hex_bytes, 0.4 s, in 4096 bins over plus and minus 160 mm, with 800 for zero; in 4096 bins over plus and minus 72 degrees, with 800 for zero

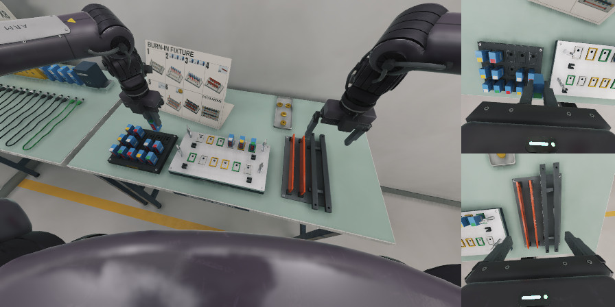R 302 401 318, 0 100 0, 97 0 -24, 110. L -272 430 412, 0 100 0, 97 0 -23, 19. Base. Camera 603, 0 84 54, 100 0 0

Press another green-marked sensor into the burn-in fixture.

7FE80580080080080000090FBEA7E87FC801806FFB800800800
